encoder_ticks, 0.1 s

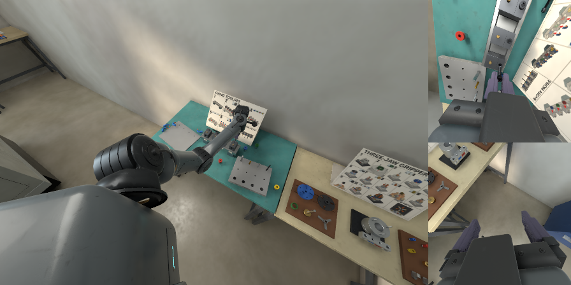R joints -3 11 -4 112 1 -71 8, 531 -294 1105, 61 -11 -79, -4 -99 11, 94. L joints 22 18 29 69 27 -99 83, 461 589 1045, -1 -1 -100, 60 80 -1, 12. Torso joints 679. Base. Head 76 56. Camera 177 69 1801, 14 55 -83, 97 -24 0
2014,2178,2008,3320,2055,1236,2134,94,2303,2254,2378,2831,2356,927,2990,12,679,0,0,2048,2913,2681

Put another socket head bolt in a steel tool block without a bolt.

2015,2178,2007,3320,2055,1236,2134,94,2306,2252,2383,2822,2362,938,2997,0,679,0,0,2048,2912,2681
